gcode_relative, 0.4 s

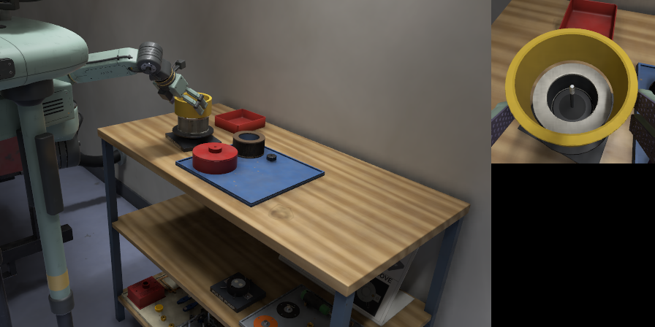R 737 1 137, 69 1 -73, 1 -100 0, 114. Base. Camera -409 -930 607, 78 47 -41, 54 -84 5

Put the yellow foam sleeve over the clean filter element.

G91 G1 X0.2 Y0.0 Z-22.7 A0.0 B0.0 C0.0 S106.0
